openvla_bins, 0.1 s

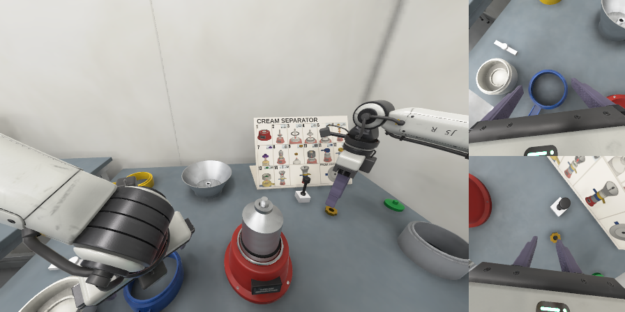R 311 130 486, -4 87 49, 72 -31 62, 50. L -178 230 331, -31 63 71, 73 -31 60, 128. Base. Camera 1207, 0 -89 -46

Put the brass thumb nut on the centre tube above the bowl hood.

133 134 135 127 130 127 100 128 128 128 128 128 128 255 128 128 128
